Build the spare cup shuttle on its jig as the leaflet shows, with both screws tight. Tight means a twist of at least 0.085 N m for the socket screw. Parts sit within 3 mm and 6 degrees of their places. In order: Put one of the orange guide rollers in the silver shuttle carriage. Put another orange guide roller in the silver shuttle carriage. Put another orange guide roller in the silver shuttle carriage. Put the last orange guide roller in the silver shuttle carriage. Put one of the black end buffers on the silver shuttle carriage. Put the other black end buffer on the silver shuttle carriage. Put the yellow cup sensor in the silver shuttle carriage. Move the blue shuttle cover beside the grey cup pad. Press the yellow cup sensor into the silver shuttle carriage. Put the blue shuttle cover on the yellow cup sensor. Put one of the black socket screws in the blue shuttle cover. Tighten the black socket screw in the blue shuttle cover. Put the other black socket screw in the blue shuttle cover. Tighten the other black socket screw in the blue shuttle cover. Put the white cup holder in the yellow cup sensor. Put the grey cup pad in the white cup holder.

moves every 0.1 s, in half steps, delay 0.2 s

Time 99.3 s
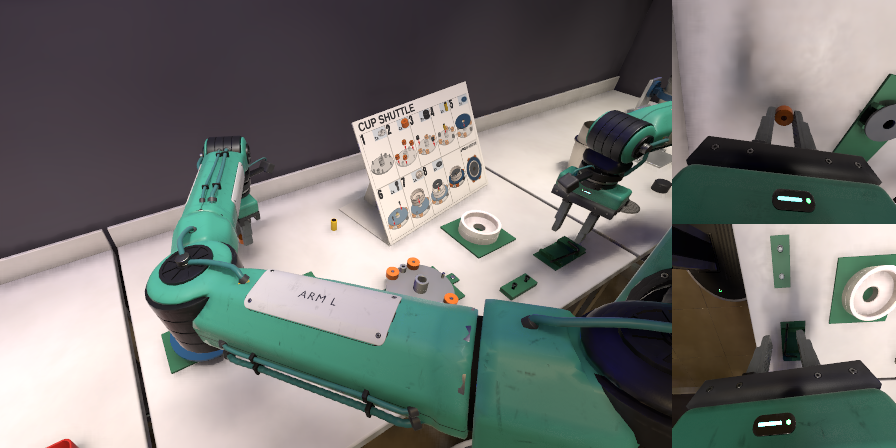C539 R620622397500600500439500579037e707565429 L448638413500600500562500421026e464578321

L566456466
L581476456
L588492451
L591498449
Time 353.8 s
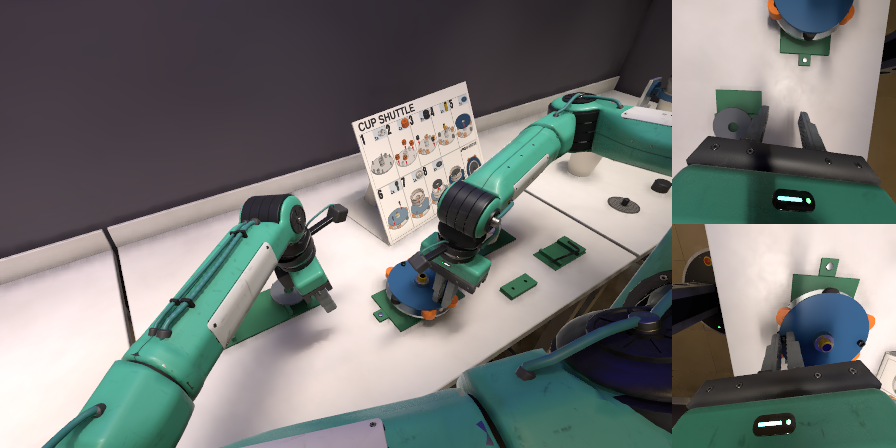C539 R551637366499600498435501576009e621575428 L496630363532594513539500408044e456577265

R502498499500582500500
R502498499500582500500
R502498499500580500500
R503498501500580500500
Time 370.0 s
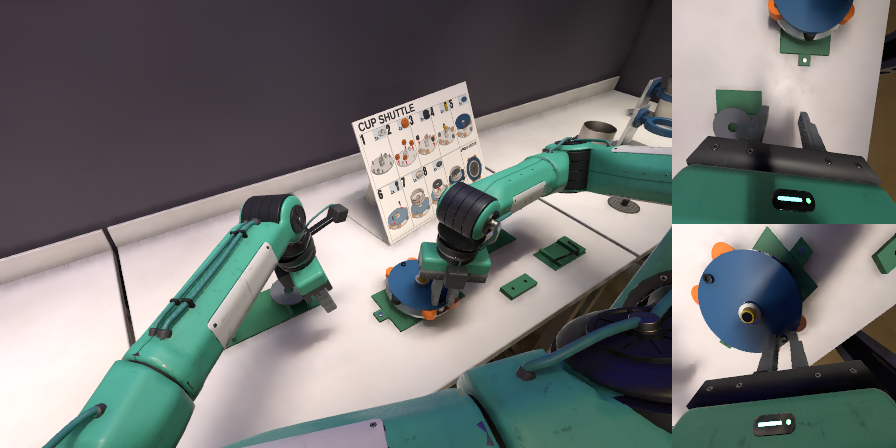C539 R551638366500600500599500490017e624596423 L496630363532594513539500408044e456577265

R502500499500462500500
R502500499500464500500
R503498501498464501500
R503498501498462501500
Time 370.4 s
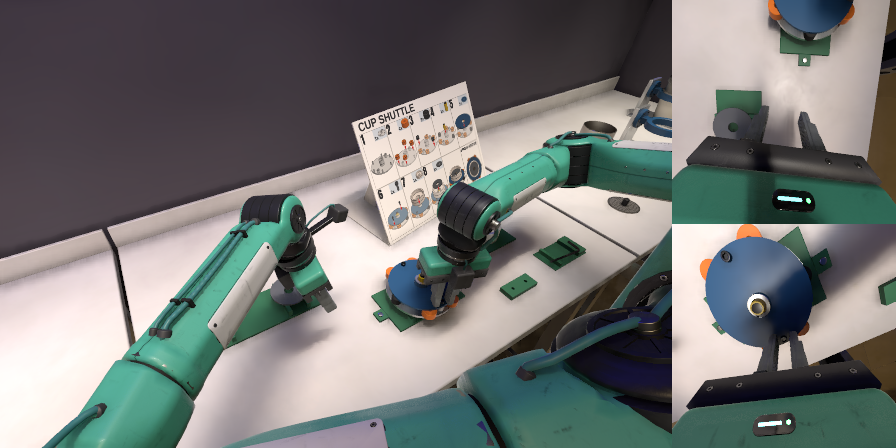C539 R551638366500600500598500521017e623593424 L496630363532594513539500408044e456577265

R502498499500462500500
R503498498500462500500
R503498498501462502500
R502498499501462502500
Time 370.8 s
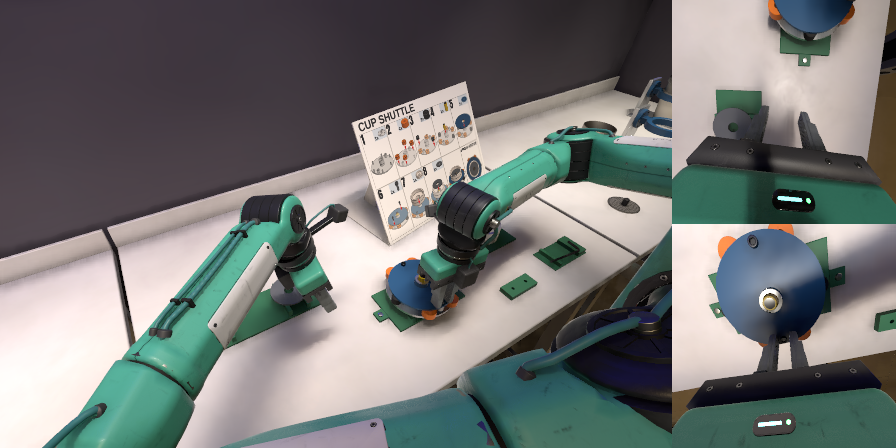C539 R551638366500600499590500544017e623591424 L496630363532594513539500408044e456577265

R500498500500462500500
R502498499500464500500
R502498499500464500500
R502498499500462500500
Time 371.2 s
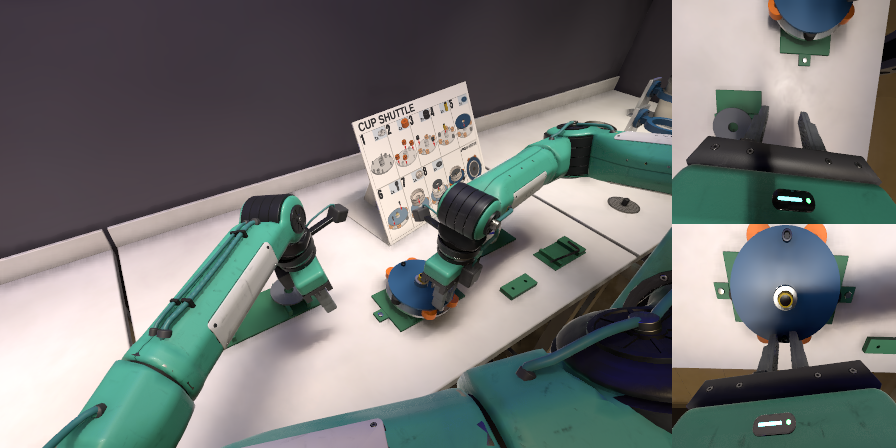C539 R551638366500600500574500568017e623588425 L496630363532594513539500408044e456577265

R503498501500462500500
R504498499500462500500
R503498498498462501500
R502498499498462501500
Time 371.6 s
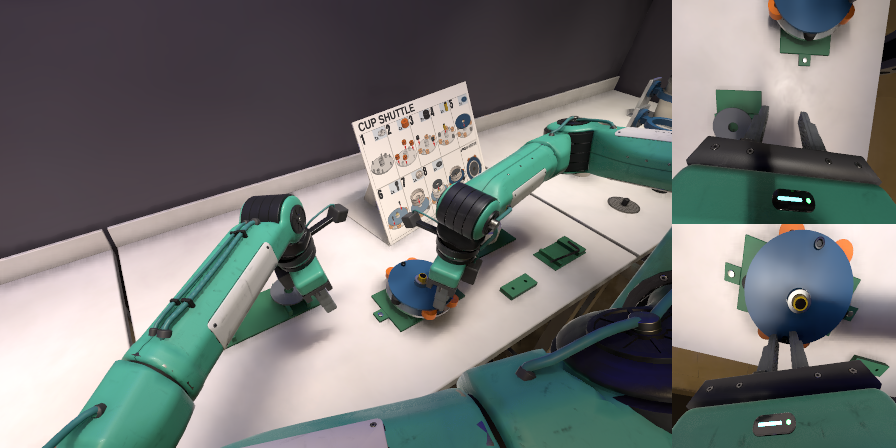C539 R551638366500600500552500585017e622586426 L496630363532594513539500408044e456577265

R502498499501464502500
R502500499501464502500
R503498498500462500500
R504498499500462500500
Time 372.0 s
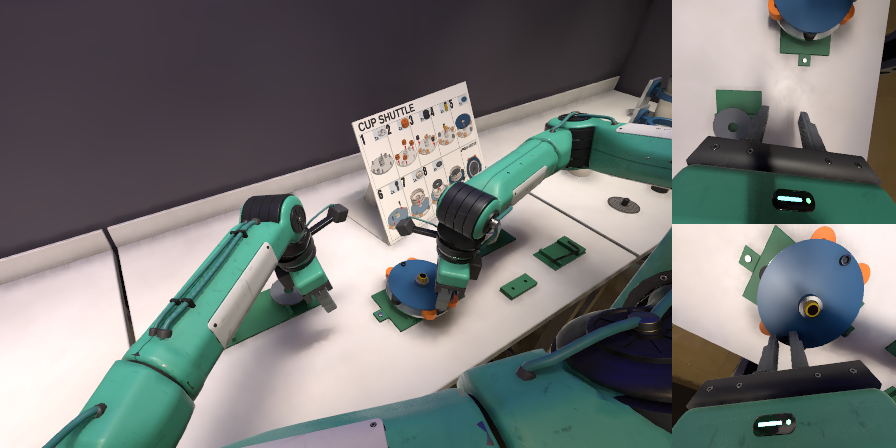C539 R551637366500600499523501597017e622584426 L496630363532594513539500408044e456577265

R503498501500462500500
R502500499500462500500
R502498499500464500500
R502498499500464500500
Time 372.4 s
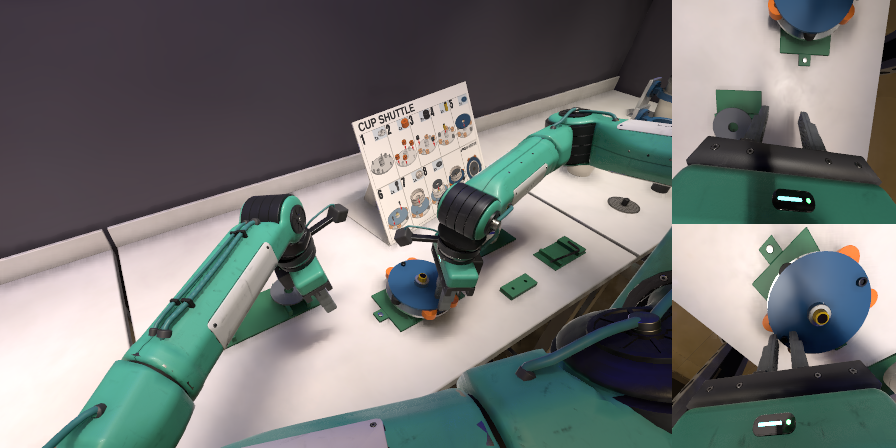C539 R551638366500600500495500600017e622582427 L496630363532594513539500408044e456577265

R503500501500462500500
R503500501500462500500
R503498501499462503500
R502498499498462501500
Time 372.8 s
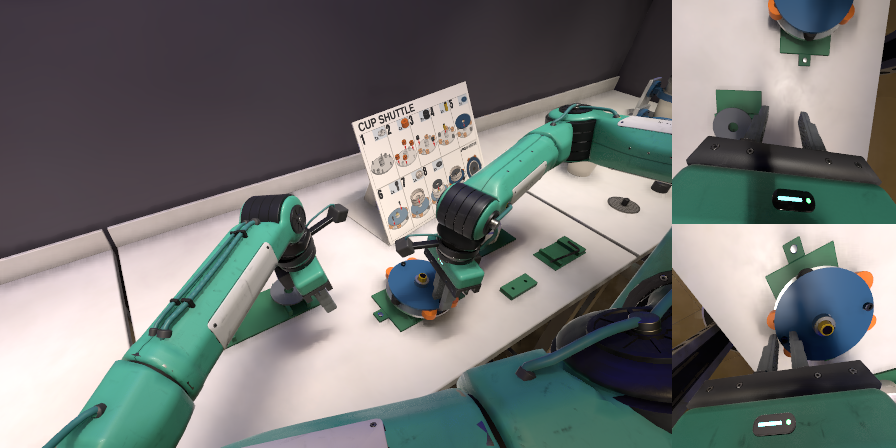C539 R551638366500600500468500595017e621580427 L496630363532594513539500408044e456577265

R503498498500462500500
R503500498500464500500
R504500499500464500500
R503498501500466500500
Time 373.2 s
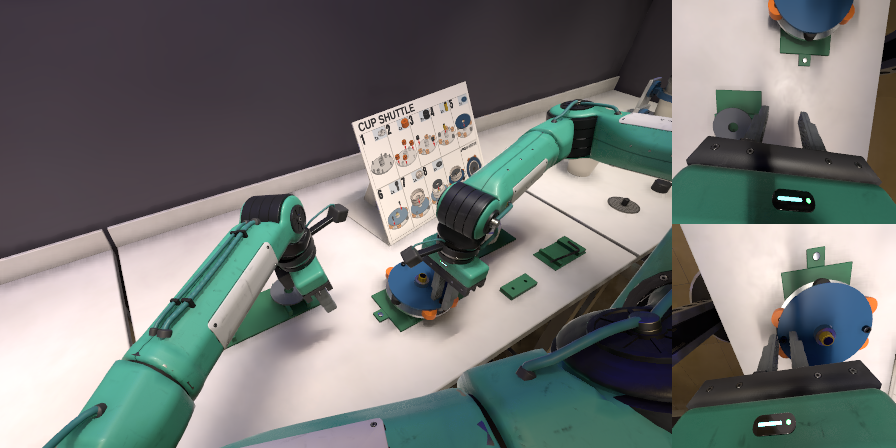C539 R551638366500600499443501582017e621578427 L496630363532594513539500408044e456577265

R502500499500478500500
hold
hold
R502498499500500500483
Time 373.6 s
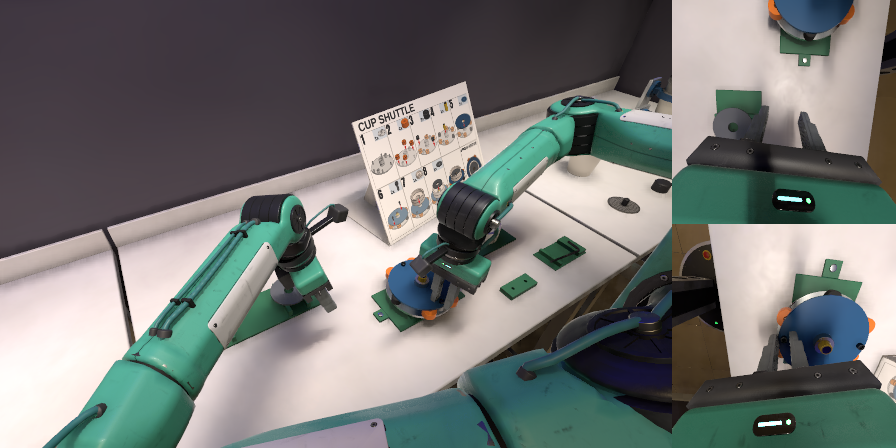C539 R551638366500600500426501567017e621576427 L496630363532594513539500408044e456577265

hold
hold
hold
hold
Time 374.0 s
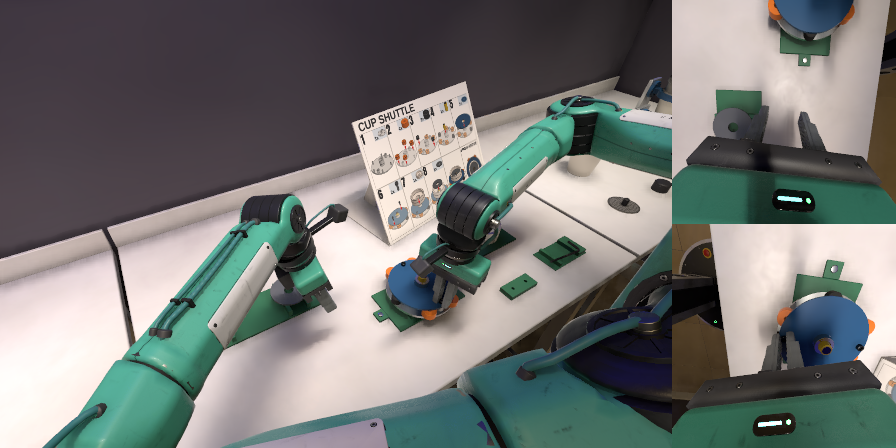C539 R551638366501600500425501566009e620576427 L496630363532594513539500408044e456577265

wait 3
R502500499499516503500
R502500499501530502500
R502498499500536500500
R502498499500538500500
R504498499500538500500
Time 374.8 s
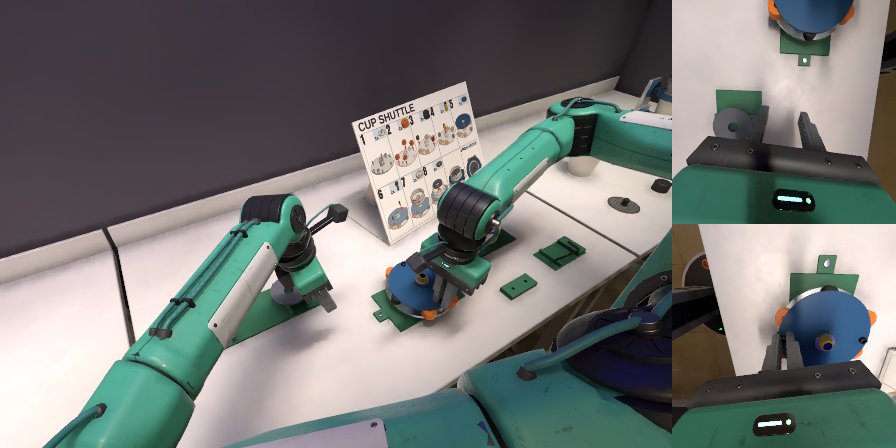C539 R551638366500600500435500576008e621577427 L496630363532594513539500408044e456577265

R504498499500538500500
R504498499500538500500
R502498499500538500500
R502498499500538500500
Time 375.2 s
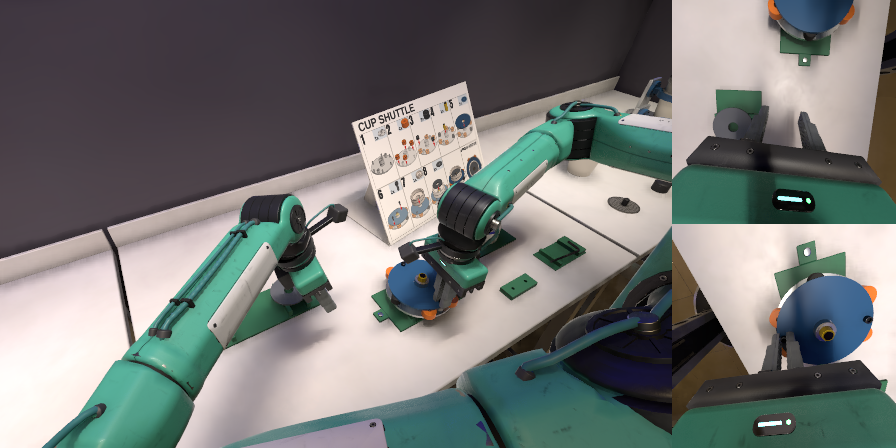C539 R551638366500600500456500590008e621579427 L496630363532594513539500408044e456577265

R503498501500536500500
R504498499500536500500
R504498499500538500500
R504498499500538500500
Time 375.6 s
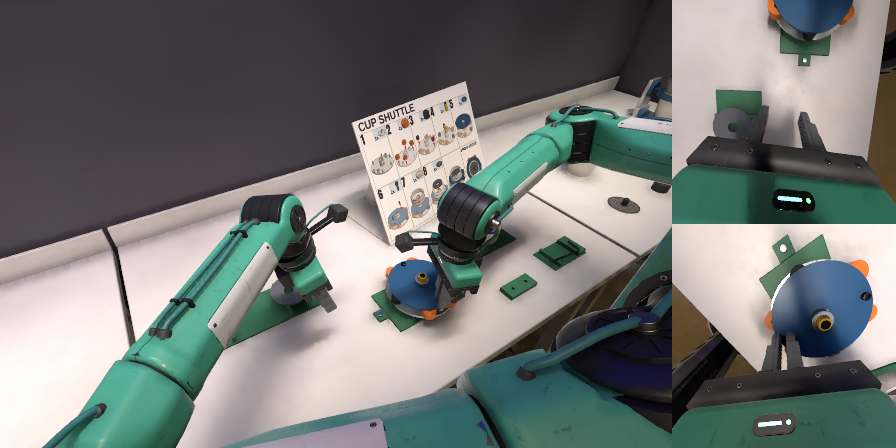C539 R551638366500600500486500599008e622581427 L496630363532594513539500408044e456577265

R502498499500536500500
R502498499500528500500
R502498499500518500500
R504498499500514500500
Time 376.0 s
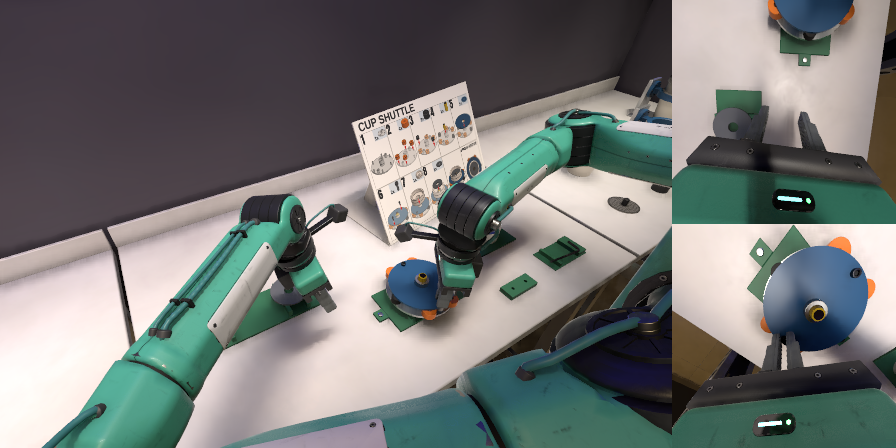C539 R551638366500600500510500600008e622583427 L496630363532594513539500408044e456577265

R504498499500512500500
R503498501500512500500
R502498499500496500500
hold
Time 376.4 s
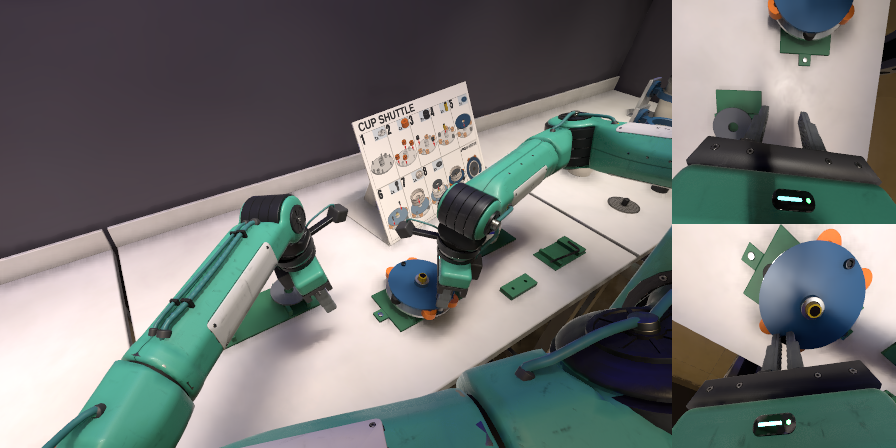C539 R551638366500600500522500598008e622584426 L496630363532594513539500408044e456577265

hold
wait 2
R504498499500506500500
R504498499500512500500
R504496499500514500500
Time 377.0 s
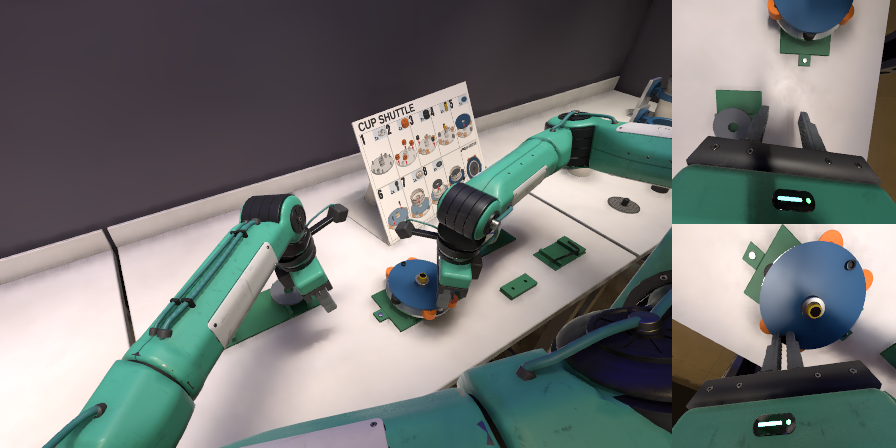C539 R551638366500600500520500598008e622583426 L496630363532594513539500408044e456577265

R502498499500514500500
hold
hold
hold
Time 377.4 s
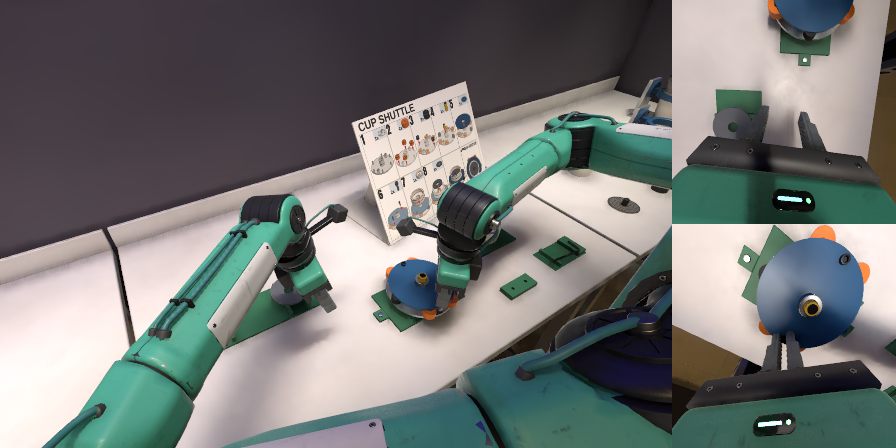C539 R551638366500600500528500596008e622584426 L496630363532594513539500408044e456577265

R503498501501508502500
R504498499501514502500
R504498499500514500500
R504498499500514500500
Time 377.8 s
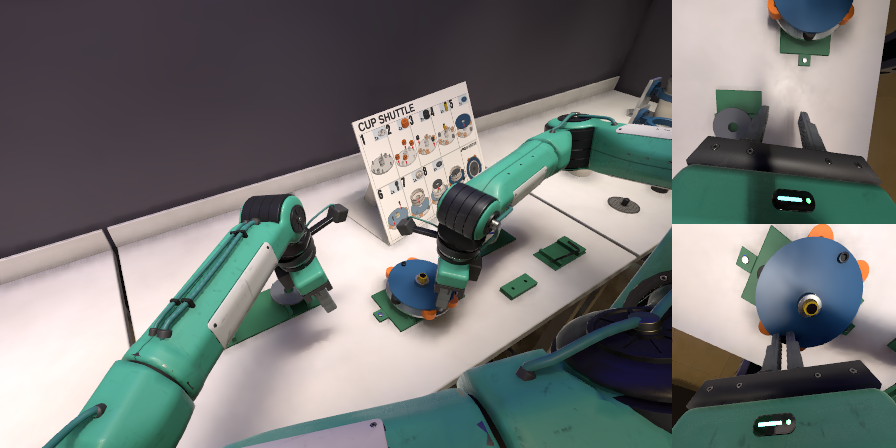C539 R551638366500600500531500595008e622584426 L496630363532594513539500408044e456577265

hold
hold
hold
R503498501500506500500
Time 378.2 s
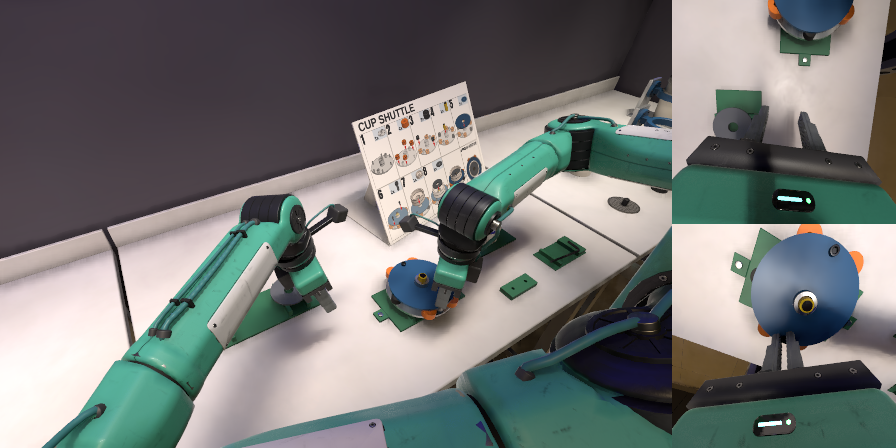C539 R551638366500600500539500592008e622585426 L496630363532594513539500408044e456577265

R503498501500512500500
R503498501500516500500
R503498501500514500500
R503498501500510500500
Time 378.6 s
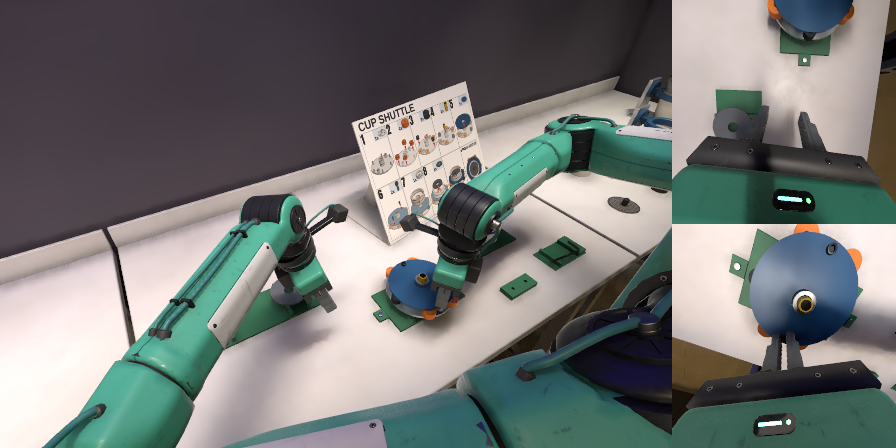C539 R551638366500600500542500591008e622585426 L496630363532594513539500408044e456577265

hold
hold
R503498501500506500500
R503498501500512500500
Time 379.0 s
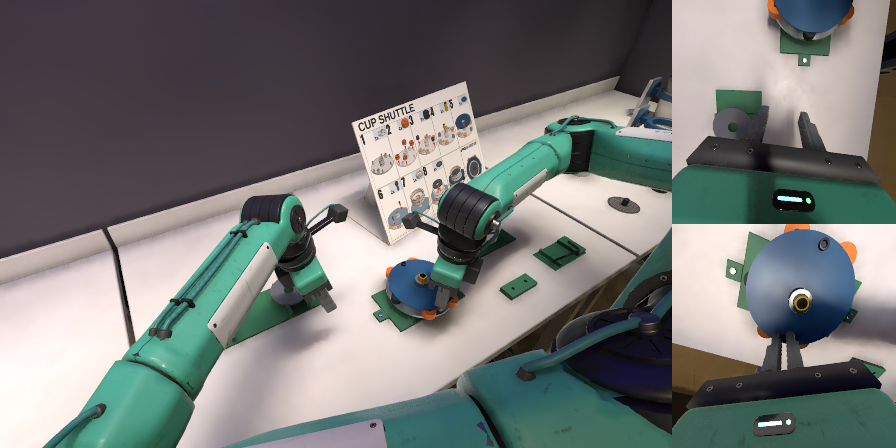C539 R551638366500600500549500587009e623586426 L496630363532594513539500408044e456577265

R503498501500514500500
R503498501500514500500
hold
hold
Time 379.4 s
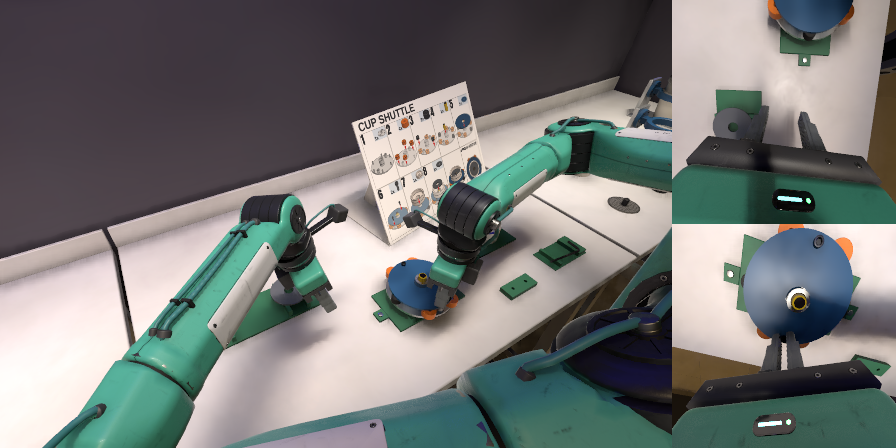C539 R551638366500600499554501584009e623587426 L496630363532594513539500408044e456577265

R503498501502508499500
R503498501502514499500
R503498501500516500500
R503498501501514502500
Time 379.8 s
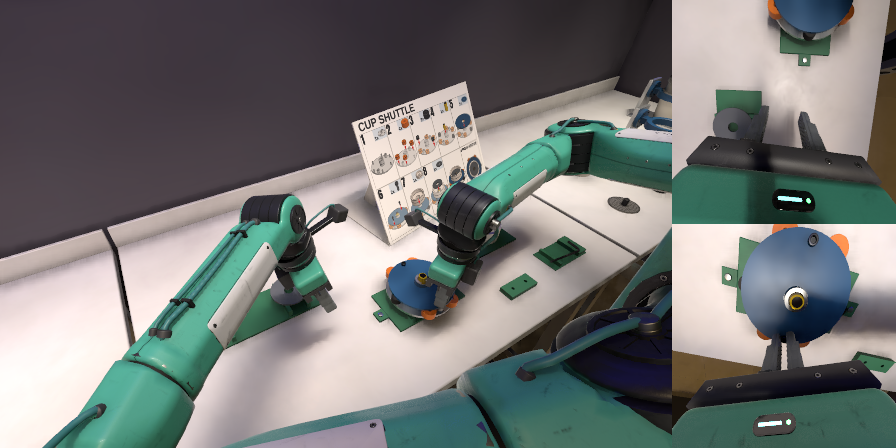C539 R551638366500600500559500581009e623587426 L496630363532594513539500408044e456577265

R503498501501510502500
hold
hold
R503498501500500500540 L503498501500500500540
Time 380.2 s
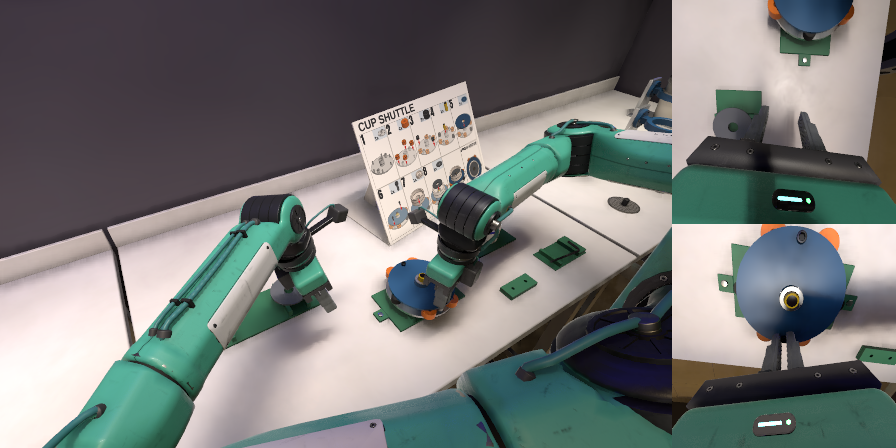C539 R551638366500600500565500576009e623588425 L496630363532594513539500408044e456577265

R503498501500500500540 L503498501500500500540
R502498499500500500540 L503498498500500500539
R502498499500500500540
R502498499500500500540
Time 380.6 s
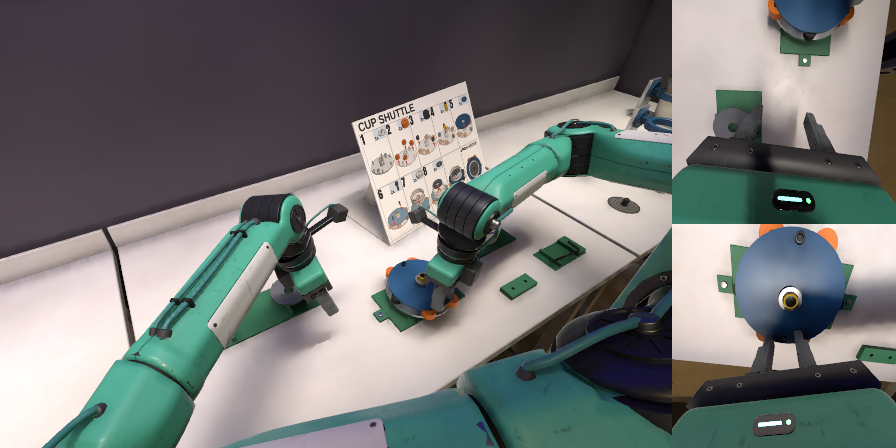C539 R551638366500600500566500575030e623588425 L496630363532594513539500408061e456577266

R502498499500500500540
R503498498500500500540 L503498501
R503498498500500500540
R502498499500500500540
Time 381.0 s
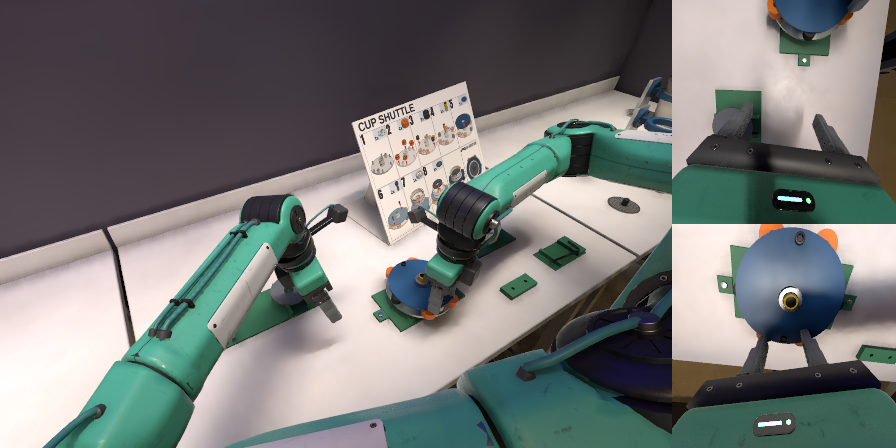C539 R551638367500600500566500575049e623588425 L496630363532594513539500408089e456577265

R502498499501500502527
hold
R504500499500500500500
hold
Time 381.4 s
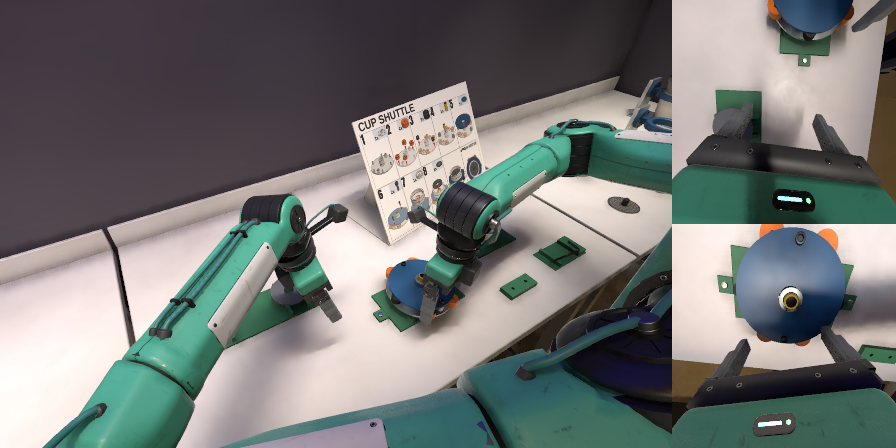C539 R551637366500600500566500575106e622588425 L496630363532594513539500408089e456577265

hold
R502496499
R502492499 L500498500
R502484499 L499498503499500503500
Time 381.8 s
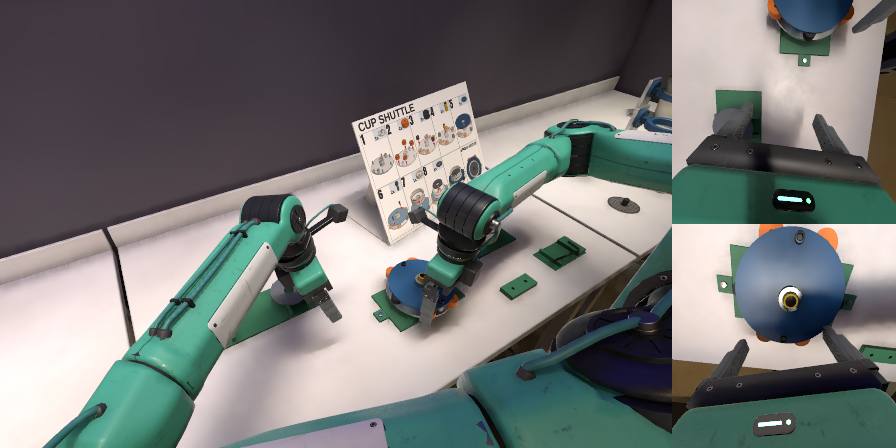C539 R551638366500600500566500575110e623588425 L496630363532594513539500408089e456577265

R503472498 L496498505
R504460499 L493498507498498504500
R509446506 L489498509497496507500
R515440519 L486500512497496507500
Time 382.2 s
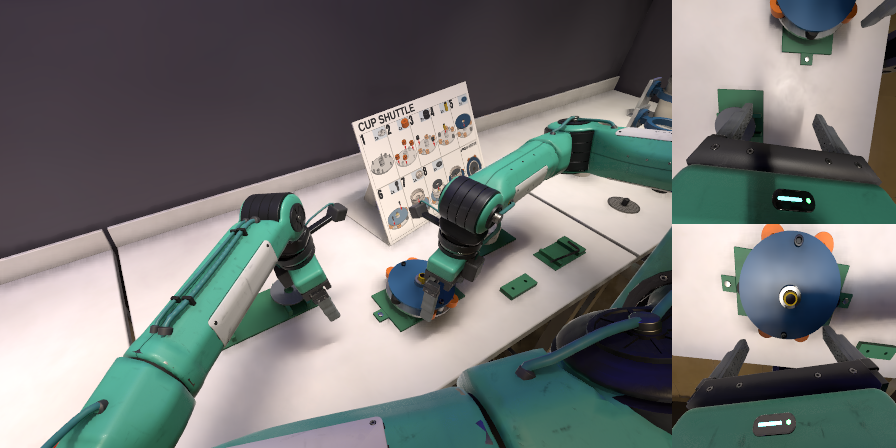C539 R551633366500600500566500575110e622586426 L495630364531594513539500408089e456577266

R531452547500502500500 L481502515496496508500
R546474570500504500500 L479502519495496511500
R554490584500504500500 L480500520495496511500
R555500591500504500500 L479500519495496511500
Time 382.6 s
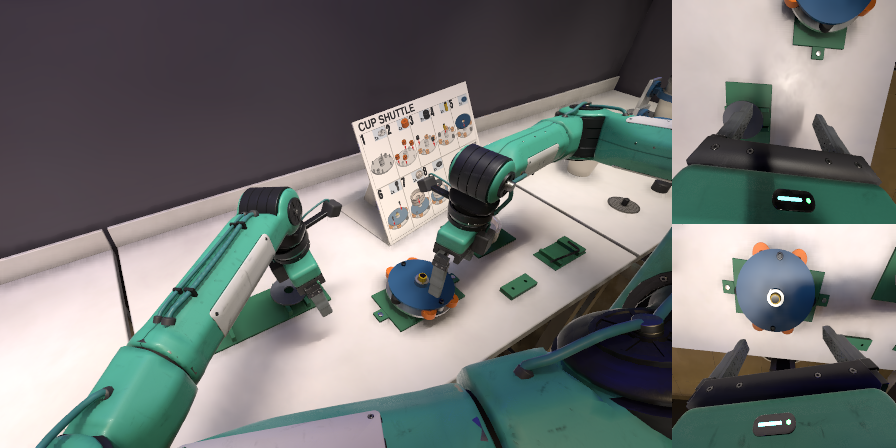C539 R555623373500600500567500574110e626580429 L491631367526596511542499409089e456578270

R556502588500504500500 L478500517495496511500
R557502587500504500500 L477502520495496511500
R557500587500504500500 L477502520495496511500
R559502588502506499500 L479504519495496511500
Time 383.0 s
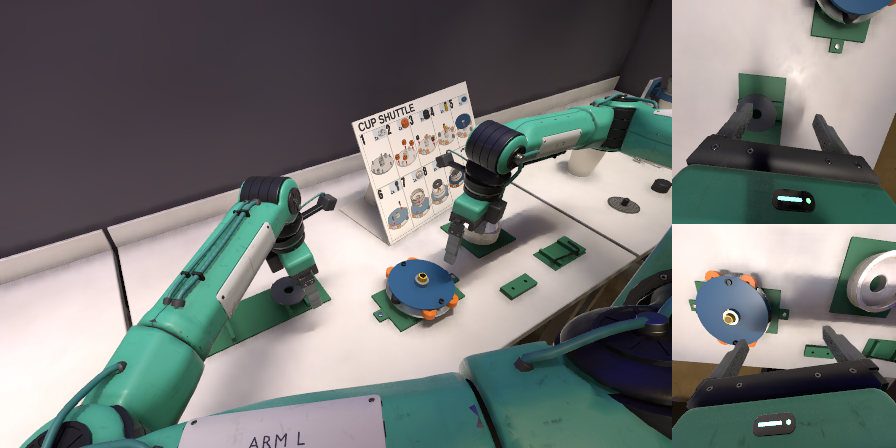C539 R566623392499600500569501572110e646579435 L486631371518598508544499410089e455579275

R559502588 L479506519496496512500
R559502588500504500500 L479510519496494512500
R557502587500504500500 L481514515495496511500
R553508580500504500500 L484516513495496511500
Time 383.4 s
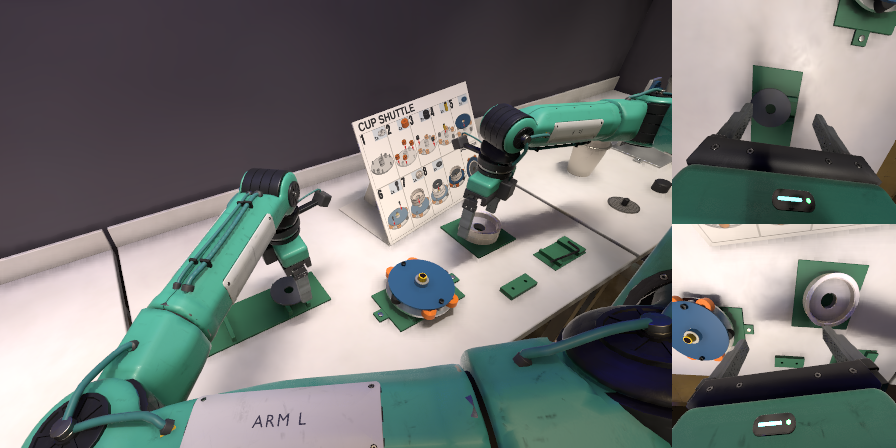C539 R578624411500600500571500570110e665577437 L481633375510599505547499412089e455580281

R542526563 L488518508497496509500
R529542543 L493518504497496507500
R515548523502502499500 L496516501497498507500
R507542510 L497512499499498506500
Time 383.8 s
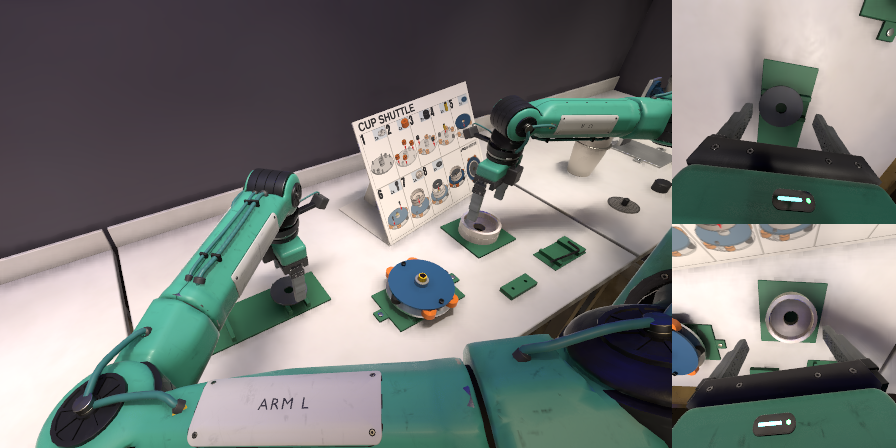C539 R588628427500600499573501569110e680576436 L477637378504600502550500413089e456582286

R502530503 L498506501499498503500
R502518499 L500502500
L502500499498500501500
R502500499
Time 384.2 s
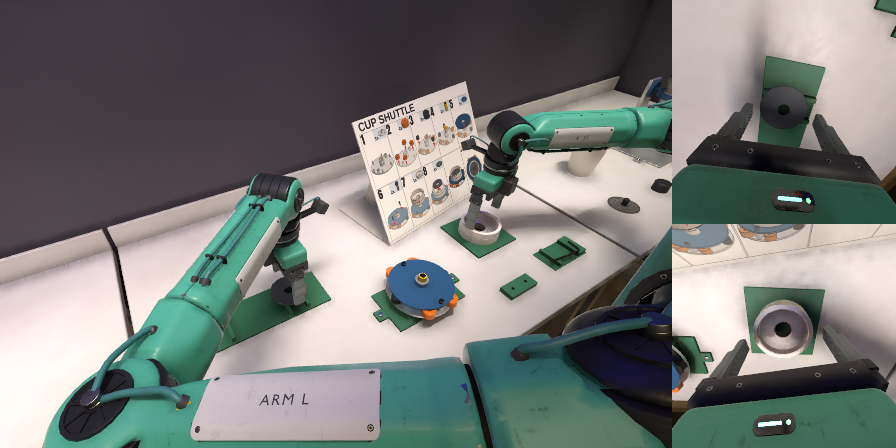C539 R590636429500600500573500568110e682580435 L476639379501600500551500414089e456583287

hold
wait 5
R502504499
R501510497
R501516497
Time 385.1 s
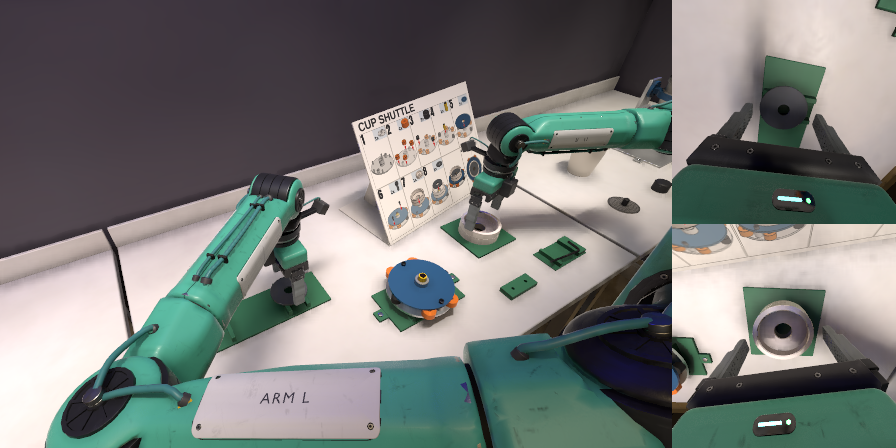C539 R589637429500600500573500568110e682581434 L477640378501600500551499414089e456583287

R501520497
R502524496
R502522496
R502516499
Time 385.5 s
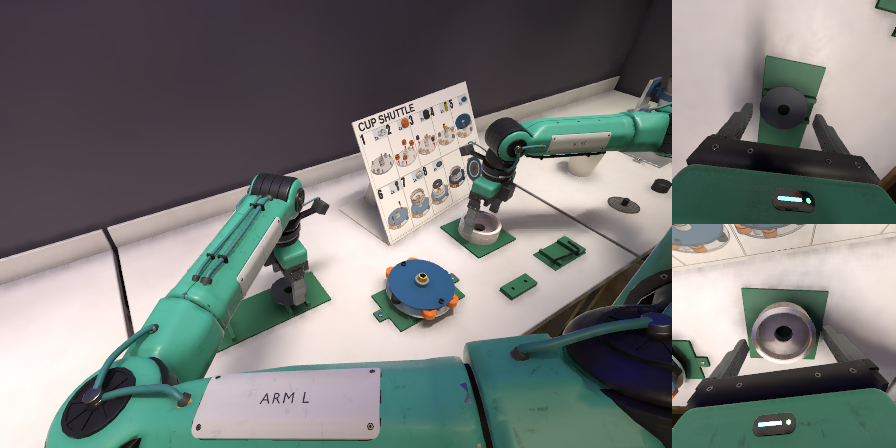C539 R589639429500600500573500568110e682582434 L476640378501600500551499414089e456583287

R502510499
hold
hold
hold
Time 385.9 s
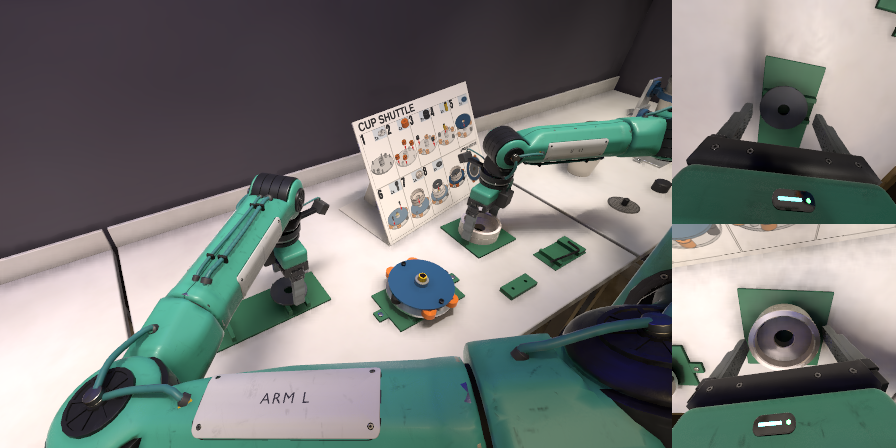C539 R589644429500600500573500568110e682584434 L476640378501600500551499414089e456583287

R502500499500500500460
R502500499500500500460
R502498499500500500460
R502498499500500500490
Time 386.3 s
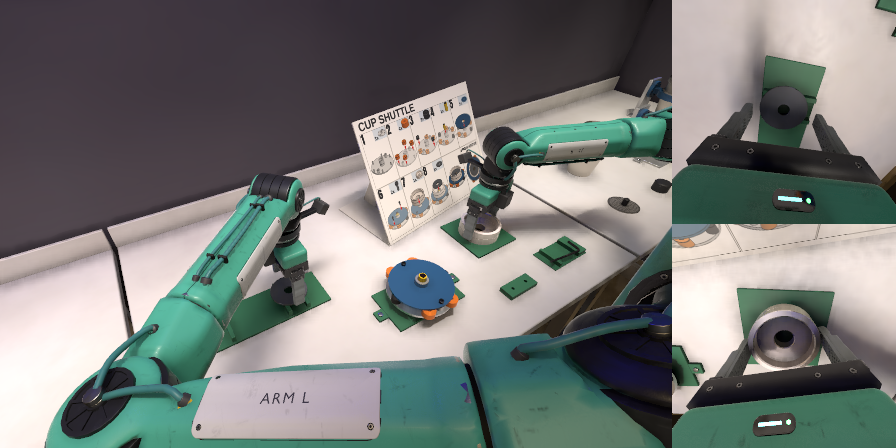C539 R589644429500600500573500568097e682584434 L476640378501600500551499414089e456583287

R502498499501500502490
R502498499501500502490
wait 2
R502496496
R502490496
R501480497500500500500
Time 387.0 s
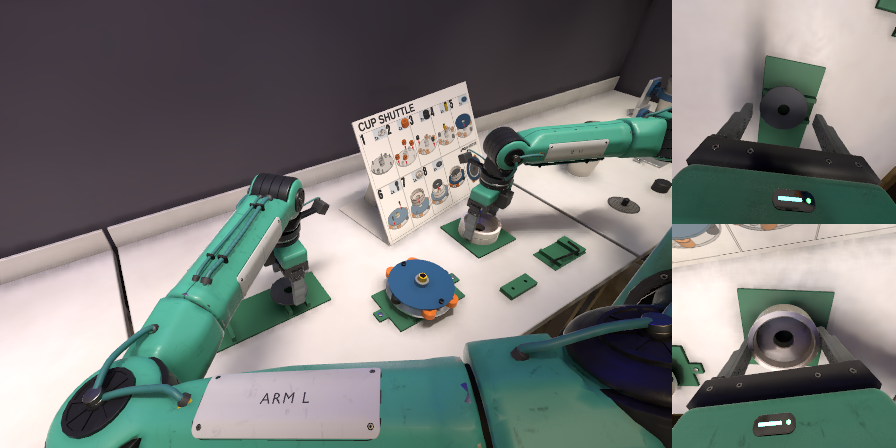C539 R589644429500600500573500568093e682584434 L476640378501600500551499414089e456583287

R501472497
R501462494e494478506
R500454493
R497446492
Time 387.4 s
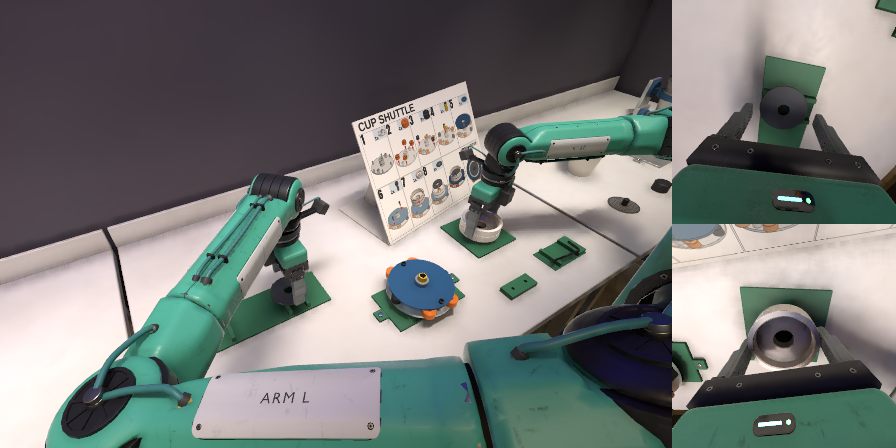C539 R589641428500600500573500568093e682583434 L477640378501600500551499414089e456583287

R492442488
R481444474
R468450459
R455466446
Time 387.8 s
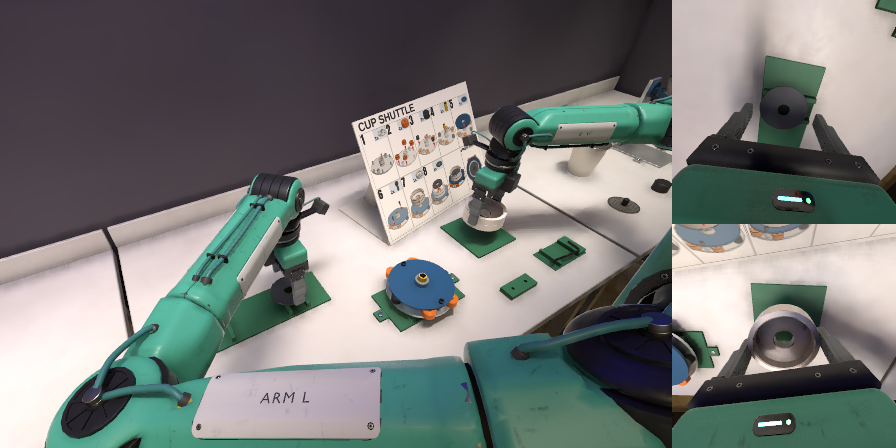C539 R588630427500600500573500568093e681578435 L477640378501600500551499414089e456583287

R447480439
R446488437
R446492440
R445492438 L503496498
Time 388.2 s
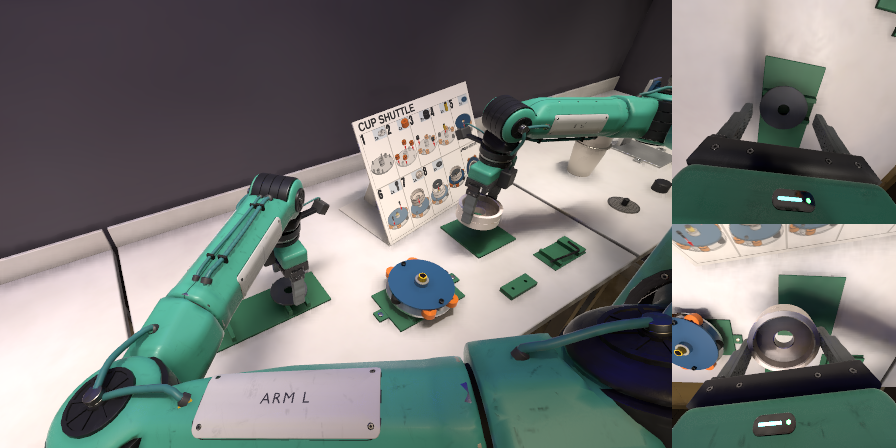C539 R579623417500600500573500568093e669576437 L476640378501600500551499414089e456583287

R446492437
R446490437
R447490439
R447490439
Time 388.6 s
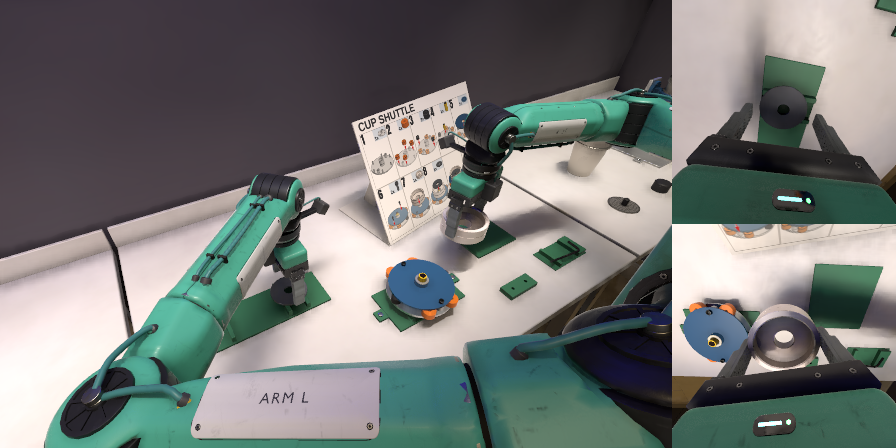C539 R567622404500600500573500568093e653577437 L477640378501600500551499414089e456583287

R449492440
R449494440
R451496441
R457506449
